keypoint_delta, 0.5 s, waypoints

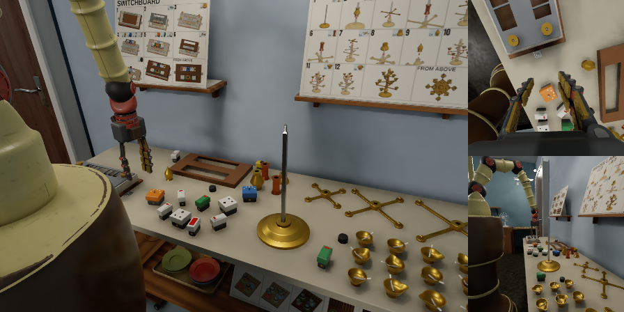R -348 488 905, -1 100 0, 65 0 76, 57. Base. Camera 593, -2 45 89, 100 5 0

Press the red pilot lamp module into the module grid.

R642500358520500491483500505 B500500500
